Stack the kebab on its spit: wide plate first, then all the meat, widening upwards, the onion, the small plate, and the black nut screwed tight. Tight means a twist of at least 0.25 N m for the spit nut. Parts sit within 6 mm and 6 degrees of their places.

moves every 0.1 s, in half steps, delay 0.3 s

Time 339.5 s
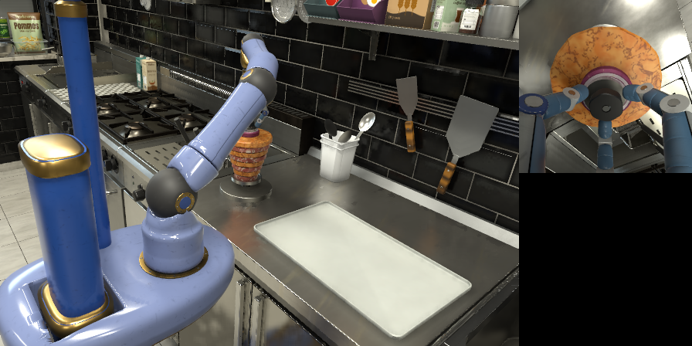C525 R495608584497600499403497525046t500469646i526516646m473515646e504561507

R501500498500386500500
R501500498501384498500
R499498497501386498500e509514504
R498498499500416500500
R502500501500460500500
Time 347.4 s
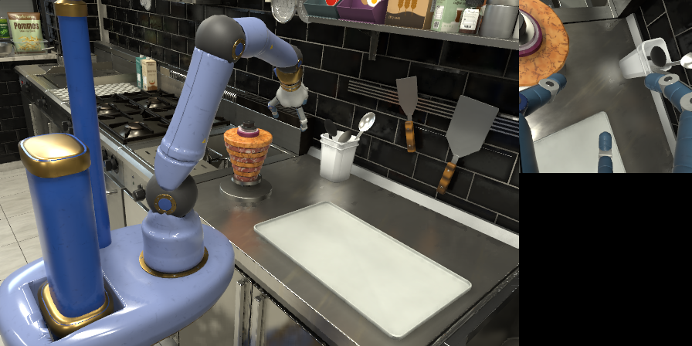C525 R535591571520575563598489482099t500443646i550529646m450529646e483528460

hold
hold
hold
hold
hold
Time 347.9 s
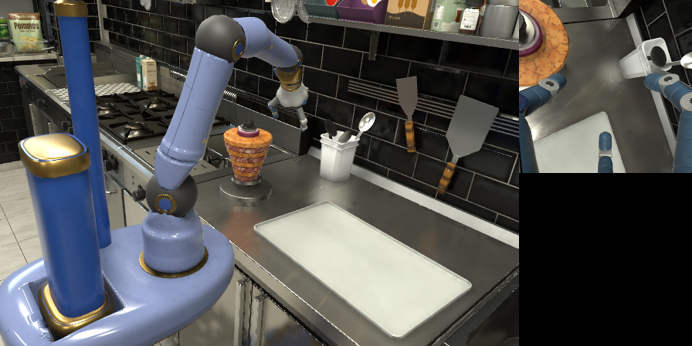C525 R535591571520575563598489482099t500443646i550529646m450529646e483528460

done
